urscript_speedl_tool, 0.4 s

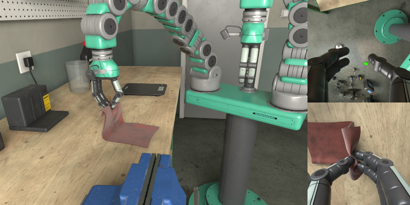R -154 267 675, 0 100 0, -96 0 28, 0, tips 0 -15 145, 12 -1 146, -12 -1 145. L 267 172 640, -1 100 0, 38 1 92, 35, tips 0 26 146, 12 -25 147, -12 -25 147. Camera 359, -1 36 93, 100 2 0

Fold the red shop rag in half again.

speedl(in_tool([0.007, -0.075, 0.013, 0.00, 0.00, 0.00]), a=5) # right
rq_move(255) # right
set_thumb([0.000, 0.000, 0.000]) # right
set_index([0.000, 0.000, 0.000]) # right
set_middle([0.000, 0.000, 0.000]) # right
speedl(in_tool([0.000, 0.000, 0.000, 0.00, 0.00, 0.00]), a=5) # left
rq_move(184) # left
set_thumb([0.000, 0.000, 0.000]) # left
set_index([0.000, 0.000, 0.000]) # left
set_middle([0.000, 0.000, 0.000]) # left
